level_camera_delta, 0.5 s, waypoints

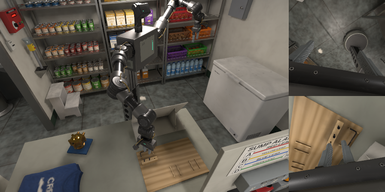R -12 874 528, 0 100 0, -83 0 56, 24. L 491 541 1549, 0 100 0, -55 0 -84, 110. Base. Camera 1023, -2 63 78, 100 4 0

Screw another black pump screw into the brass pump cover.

R498501499500501500500 L501500497500500500500 B500500504
